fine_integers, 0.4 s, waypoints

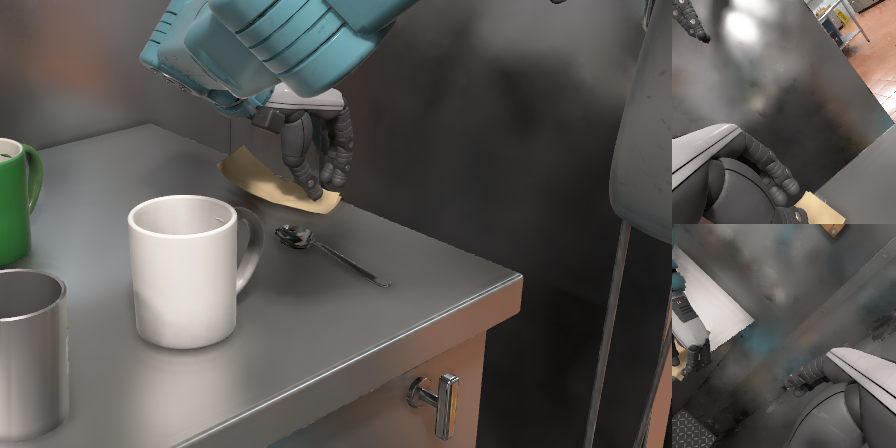R 398 -97 216, 0 0 -100, 100 0 0, 96, tips 15 -12 123, 21 106 124, 4 106 125. L 492 53 19, 1 -27 -96, -3 96 -27, 13, tips 15 -33 124, 21 -61 126, 4 -61 126. Camera -209 740 400, 65 -65 -40, -70 -71 2
39816,-9657,21591,22214,22213,4,9600,1501,-1199,12308,2122,10561,12426,403,10631,12534,49202,5280,1945,-473,31104,-4271,1280,1497,-3299,12445,2100,-6085,12560,402,-6074,12560

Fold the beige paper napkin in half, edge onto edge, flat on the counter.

39824,-9659,21585,22214,22214,2,9600,1500,-1198,12309,2123,10560,12426,403,10630,12534,49610,8379,1970,1600,31153,-4689,1316,1516,-3309,12440,2107,-5996,12511,403,-6094,12569
